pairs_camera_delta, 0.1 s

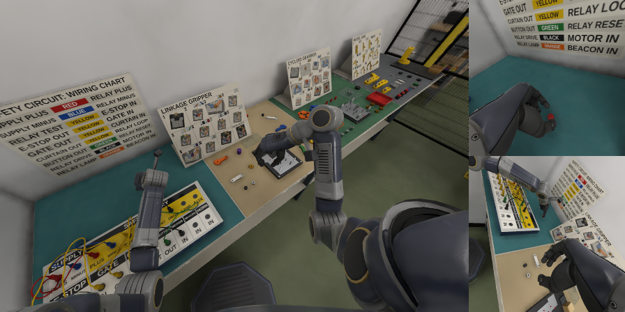R 118 25 600, 0 62 78, -97 -18 14, 23, tips 15 28 125, 23 66 126, 6 66 125, -10 40 66, -21 39 59. L -367 106 775, 4 23 97, 100 7 -5, 14, tips 15 -26 125, 15 -68 126, 7 -43 74, -10 -40 66, -21 -39 59. Base. Head -11 52. Camera 708, 0 -62 -78

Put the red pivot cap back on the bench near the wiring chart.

R: position x=+0 y=+0 z=+0 grip=+1 thumb thumb_x=+0 thumb_y=+0 thumb_z=+0 index index_x=+0 index_y=+0 index_z=+0 middle middle_x=+0 middle_y=+0 middle_z=+0 ring ring_x=+0 ring_y=+0 ring_z=+0 little little_x=-1 little_y=+0 little_z=+0 | L: position x=+0 y=+8 z=+10 rotation rx=+0.0 ry=+0.0 rz=-0.1 grip=-1 thumb thumb_x=+0 thumb_y=+0 thumb_z=+0 index index_x=+0 index_y=+0 index_z=+0 little little_x=+0 little_y=+0 little_z=+0 | base forward=+0 left=+0 turn_left=+0.0 | head pan=+0.1 tilt=+0.0
